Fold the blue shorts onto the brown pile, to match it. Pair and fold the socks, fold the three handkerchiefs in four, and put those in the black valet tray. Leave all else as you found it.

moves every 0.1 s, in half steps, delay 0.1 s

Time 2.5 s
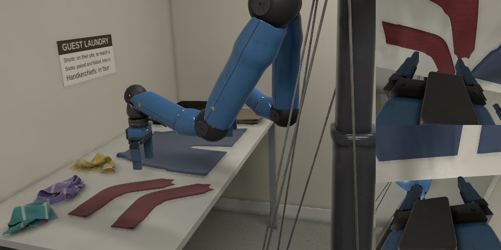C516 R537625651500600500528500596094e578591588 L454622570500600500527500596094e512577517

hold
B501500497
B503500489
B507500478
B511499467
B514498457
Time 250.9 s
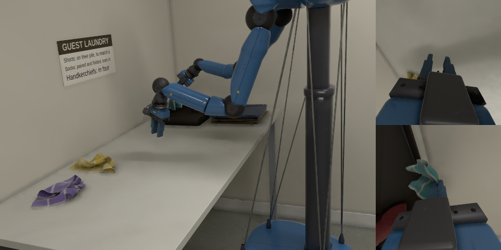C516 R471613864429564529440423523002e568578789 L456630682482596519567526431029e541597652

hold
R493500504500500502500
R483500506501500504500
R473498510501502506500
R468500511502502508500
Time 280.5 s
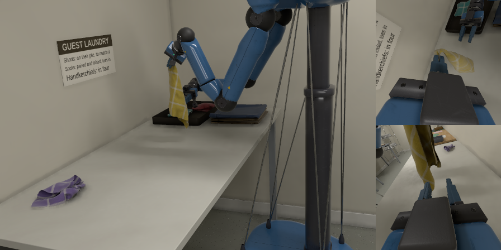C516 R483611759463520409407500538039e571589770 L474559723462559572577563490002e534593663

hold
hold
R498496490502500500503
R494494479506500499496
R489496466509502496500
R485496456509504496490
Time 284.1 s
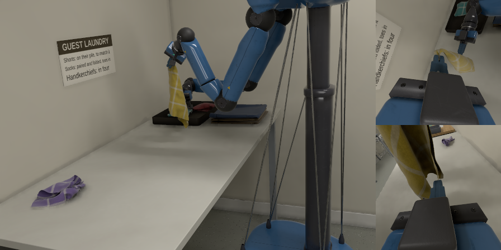C516 R475613738461531413409500541000e572592760 L474559723462559572577563490002e534593663

R500498502
R503496504
R500490502
R500486500
R498480498
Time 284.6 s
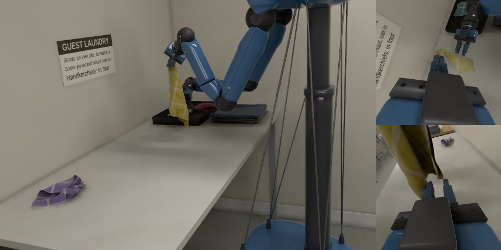C516 R475611739461531413409500541026e572592760 L474559723462559572577563490002e534593663

R497478496
R496480493
R496484493
R499490494
R500496498
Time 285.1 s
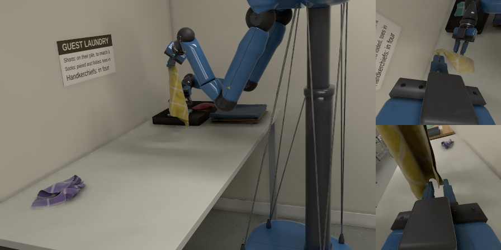C516 R474606737461531414409500541026e572592760 L474559723462559572577563490002e534593663

hold
hold
hold
hold
hold
hold
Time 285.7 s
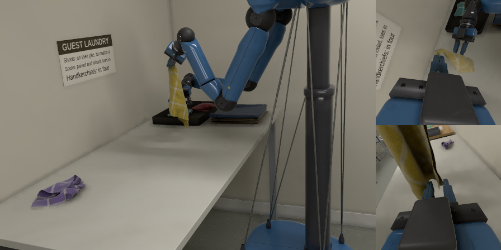C516 R474606737461531413409500541026e571592760 L474559723462559572577563490002e534593663

hold
R500496498500498498496
R499494496500498498485
R499494496
R500494498
R500496498
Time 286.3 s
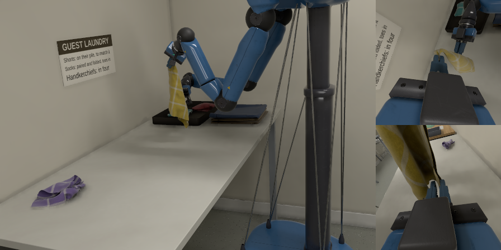C516 R473605737462531413409501541011e571591760 L474559723462559572577562490002e534593663

hold
R500498500500500500489
hold
hold
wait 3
R503498504504502501500 L499500496496498501500
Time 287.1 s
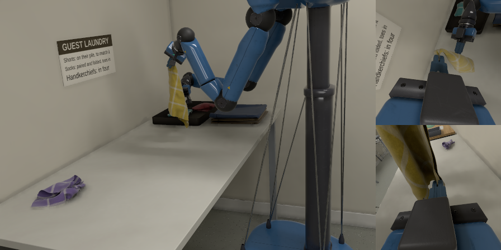C516 R473605737462531413409501541001e571591760 L474559723462559572577562490002e534593663

R508498509511504504500 L500504492495496503500
R513496516517506505500 L501506487491494504500
R516494519524508505500 L501508484487490507500
R519492521526508505500 L498512482483490508500
R521492522527508505500 L498514482483490508500
